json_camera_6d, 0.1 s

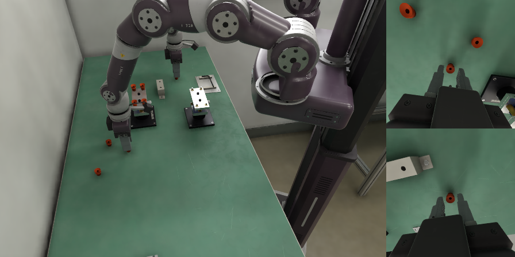R -77 -260 1303, 1 73 68, -16 -68 72, 30. L -226 50 965, 1 73 68, -15 -67 72, 30. Base. Camera 1554, -1 -73 -68
{"right": {"position": [-0.077, -0.260, 1.303], "rotation": [-0.988, 0.112, -0.108, -0.155, -0.675, 0.721], "gripper": 0.030}, "left": {"position": [-0.226, 0.050, 0.965], "rotation": [-0.988, 0.110, -0.105, -0.152, -0.672, 0.725], "gripper": 0.030}, "base": [0.000, 0.000, 0.000]}

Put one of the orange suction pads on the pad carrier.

{"right": {"position": [-0.077, -0.255, 1.306], "rotation": [-0.988, 0.108, -0.112, -0.155, -0.675, 0.721], "gripper": 0.032}, "left": {"position": [-0.225, 0.050, 0.966], "rotation": [-0.988, 0.110, -0.105, -0.152, -0.672, 0.725], "gripper": 0.030}, "base": [0.000, 0.000, 0.000]}
